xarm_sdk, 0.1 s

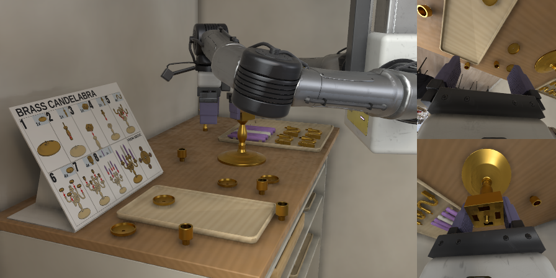R 383 -253 1012, 0 1 -100, 74 67 0, 56. L 466 130 1092, 0 0 -100, 0 -100 0, 94. Base. Camera 403 1200 1321, 6 -96 -26, -100 -6 1
right.set_servo_cartesian([383.4, -253.1, 1012.4, 179.9, -0.3, 132.2])
right.set_gripper_position(505)
left.set_servo_cartesian([466.4, 129.8, 1091.8, 180.0, 0.0, 0.0])
left.set_gripper_position(850)
base.move(0.0, 0.0, 0.0)

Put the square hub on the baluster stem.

right.set_servo_cartesian([383.4, -253.1, 1010.4, 179.9, -0.1, 132.2])
right.set_gripper_position(641)
left.set_servo_cartesian([466.4, 130.0, 1092.1, 180.0, 0.0, 0.0])
base.move(0.1, 0.1, 0.0)
